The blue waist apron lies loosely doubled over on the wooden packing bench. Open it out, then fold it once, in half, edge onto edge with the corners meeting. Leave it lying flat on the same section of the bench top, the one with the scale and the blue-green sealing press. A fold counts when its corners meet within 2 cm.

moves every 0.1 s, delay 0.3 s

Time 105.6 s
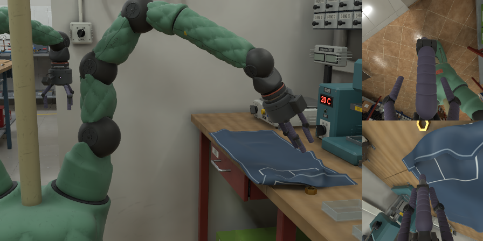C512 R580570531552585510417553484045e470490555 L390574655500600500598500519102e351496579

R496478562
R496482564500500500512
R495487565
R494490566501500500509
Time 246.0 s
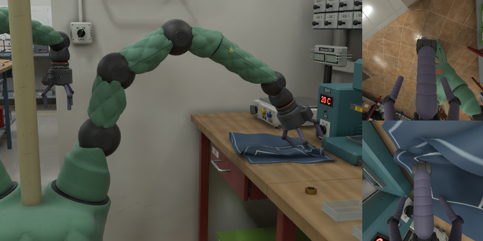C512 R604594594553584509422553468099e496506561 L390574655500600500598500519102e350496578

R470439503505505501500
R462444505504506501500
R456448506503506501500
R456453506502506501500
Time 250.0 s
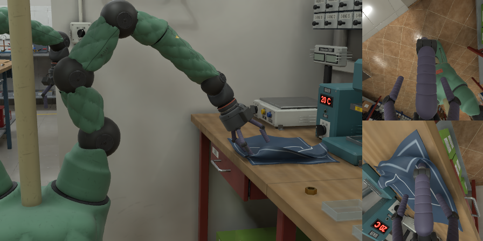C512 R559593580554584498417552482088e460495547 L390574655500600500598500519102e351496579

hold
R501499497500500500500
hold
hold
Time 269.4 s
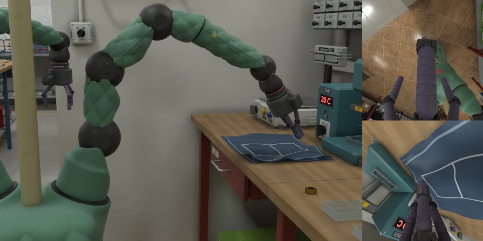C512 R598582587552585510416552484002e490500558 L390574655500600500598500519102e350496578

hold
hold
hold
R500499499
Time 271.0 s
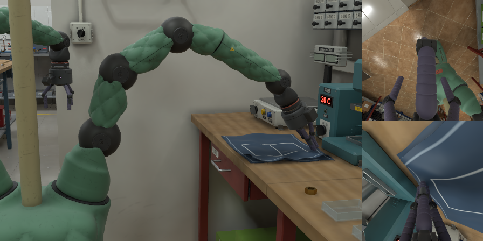C512 R606593588552585510417553484002e497505560 L390574655500600500598500519102e350496578

hold
hold
R494479497500500500510
R487460495500500500523
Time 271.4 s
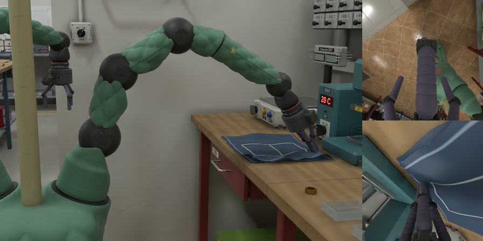C512 R606594587552585510417553484002e498505559 L390574655500600500598500519102e350496578

R473446492
R459447488500500500540
R448456484500500500540
R442465480500500501540
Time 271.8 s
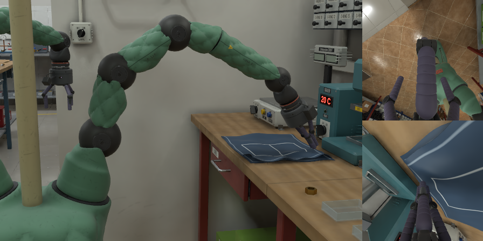C512 R603585586553584510417554484002e492501558 L390574655500600500598500519102e350496578

R439477476500500501540
R440487474500500501540
R455495479500500501540
R474498487500500501540
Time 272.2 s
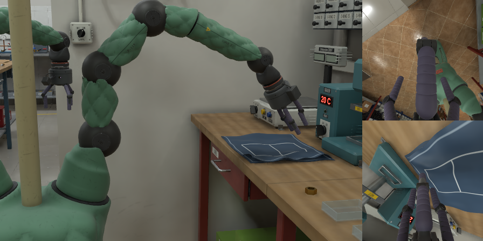C512 R586573581553584510417554484042e474492553 L390574655500600500598500519102e350496578

R490499494500500501536
hold
hold
hold
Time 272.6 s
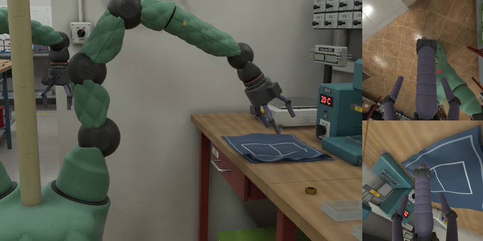C512 R575572576552585510417553484102e464489551 L390574655500600500598500519102e351496579

hold
hold
hold
R497499499500493500495
R494500498500485500491
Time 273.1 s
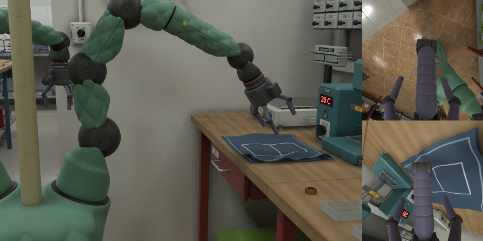C512 R575572576552585510417553484102e464489551 L390574655500600500598500519102e351496578

R492501497500478500500
R491501496500476500486
R491501497500475500500
R491501497500475500486
R491501497500475499500
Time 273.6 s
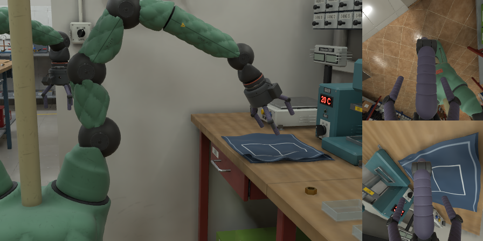C512 R573572575550585518420553471101e463489551 L390574655500600500598500519102e351496578

R491501497501475499495
R490502497501475500500
R491502497501475500497
R491503497500475500500
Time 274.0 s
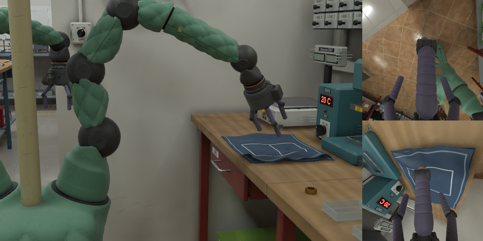C512 R571573575543585530431553451082e463490553 L390574655500600500598500519102e351496578

R491504496500475500497
R492504496500475499500
R492505496500475500497
R492506496500475500500e519510498
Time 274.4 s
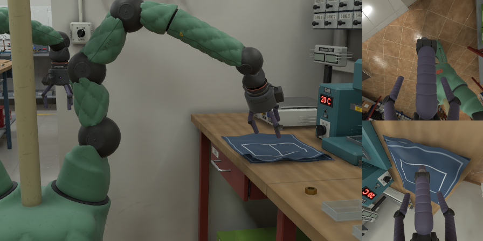C512 R568575574533585542447553434073e467492553 L390574655500600500598500519102e351496578

R492507495500475500500e521512497
R492507495500475500500
R492508495500475500495
R493508495500475500500
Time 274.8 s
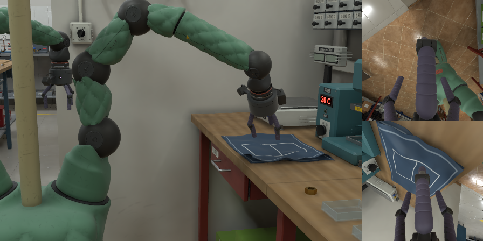C512 R566577573521585549467553422069e473494553 L390574655500600500598500519102e351496578

R493509495500475500500
R493509495501476500500
R493509495501476500496
R493509494500476500500
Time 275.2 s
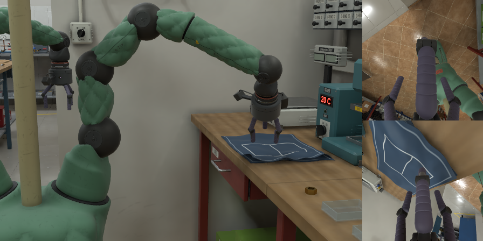C512 R563580572506585552490553416064e479497552 L390574655500600500598500519102e351496579

R494509494500476500500
R495506496500483500500
hold
R498500499500496500500
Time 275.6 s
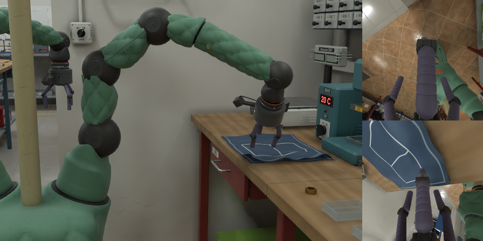C512 R561583570492585553513553416060e486500551 L390574655500600500598500519102e350496579

hold
hold
hold
R499506499
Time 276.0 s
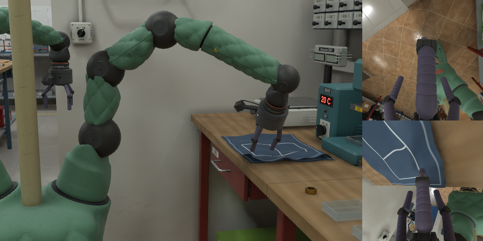C512 R560585570486585551523553419060e488502550 L390574655500600500598500519102e350496579

R499514499
R499520499
R500520499500500500492
R501514498
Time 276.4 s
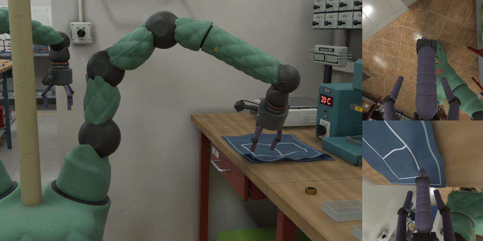C512 R561586570486585551524553419060e489502550 L390574655500600500598500519102e350496579

R503507497500500500483
R505502497
R506502497500501500478
R506502497
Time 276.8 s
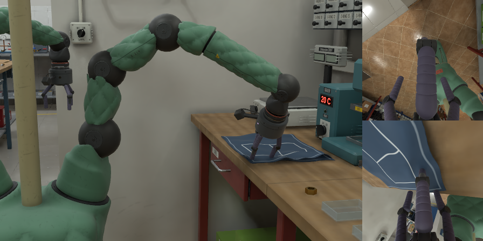C512 R561592570486585551524553419059e491504550 L390574655500600500598500519102e350496579

R505502497
R504501498500500500500
R502501498
hold
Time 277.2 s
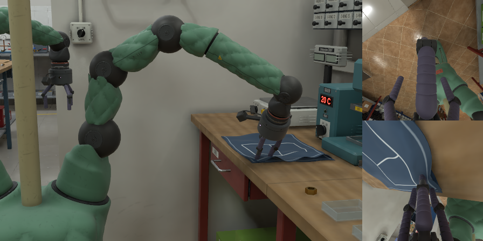C512 R563592569486585551523553418033e493505550 L390574655500600500598500519102e351496579

hold
R498501499500500500509
R496500500500500500519
R494499500
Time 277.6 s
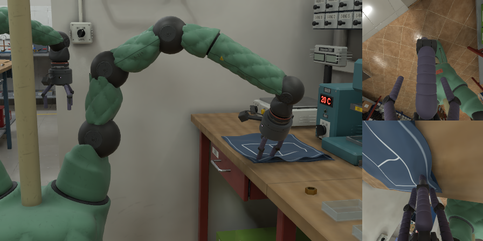C512 R564592569486585551523553419033e493505550 L390574655500600500598500519102e351496579

R492499500500500500525
R491499501
R493499501
R495500500
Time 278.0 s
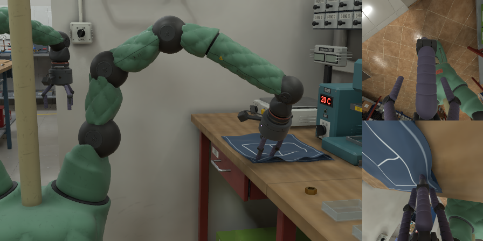C512 R563592569486585551523553419044e492504550 L390574655500600500598500519102e351496579

R497497499500500501503
R497482498
R497463497500500501511
R496448494
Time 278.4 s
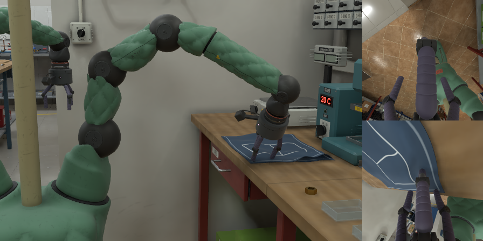C512 R561592570486585551524553419061e491504550 L390574655500600500598500519102e351496579

R495444491
R495459492
hold
hold
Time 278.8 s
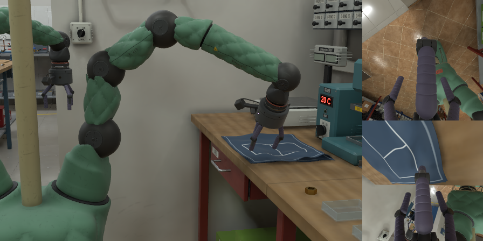C512 R560579569486585551523553418072e487500550 L390574655500600500598500519102e350496578

hold
hold
hold
R499482511500501500514
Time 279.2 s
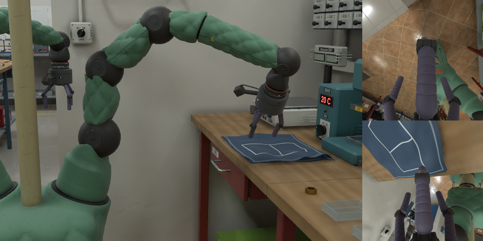C512 R560574568485585551523553418072e485498551 L390574655500600500598500519102e351496579

R498465524500503500525
R494450534500504499500
R488446536500504499529
R480446534501504500500
R473448531501503500500
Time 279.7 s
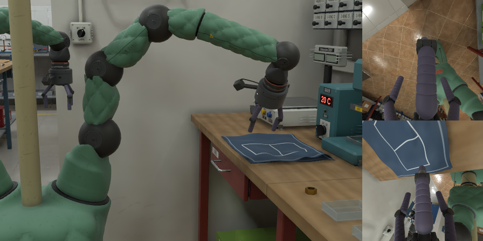C512 R559566573487585551521553418081e482496552 L390574655500600500598500519102e350496579

R466450528501503500500
R461452525
R458453523500502500500
R458456521
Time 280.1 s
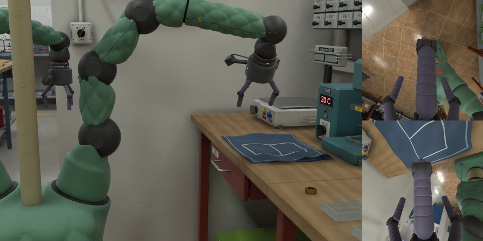C512 R552550584489585552518553417101e471491553 L390574655500600500598500519102e351496578

R469467515
R482481507501501501500
hold
hold
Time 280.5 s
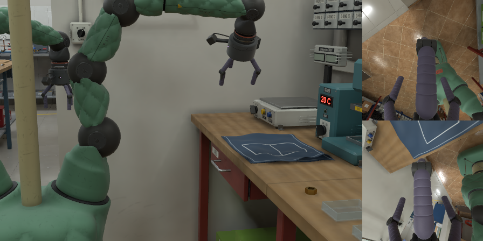C512 R539536592491585552517552417101e458487552 L390574655500600500598500519102e351496578

R499498499
hold
hold
hold
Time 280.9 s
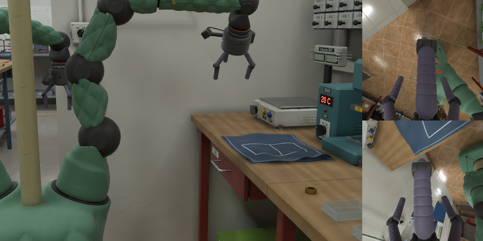C512 R538534592490585552516553417101e457486552 L390574655500600500598500519102e351496579

hold
hold
hold
hold
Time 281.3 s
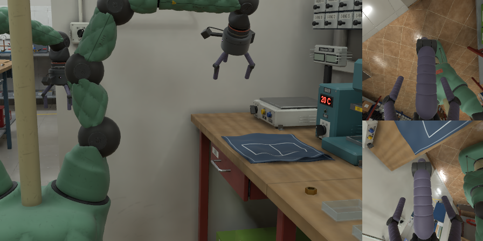C512 R538534592490585552516553417101e457486552 L390574655500600500598500519102e351496579

hold
hold
hold
hold
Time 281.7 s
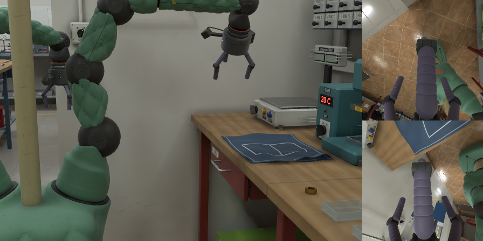C512 R538534592490585552516553417101e457486552 L390574655500600500598500519102e351496578

done
